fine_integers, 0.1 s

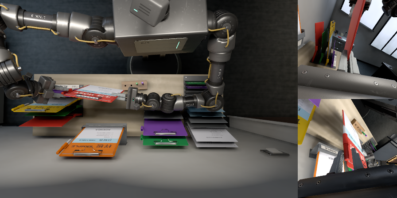R 303 -459 1216, 7 49 -87, -83 51 22, 23. L 326 -246 1110, -20 -98 1, -95 20 26, 3. Base. Camera 391 -56 2106, -4 -1 -100, 6 100 -1
30300,-45864,121632,-12902,24633,5974,2306,32551,-24639,111035,11842,-11187,8626,332,0,0,0

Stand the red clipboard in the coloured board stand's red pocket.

30652,-45062,121807,-15599,24829,5543,2306,32597,-24590,111106,11767,-11116,8651,48,4,1,-2
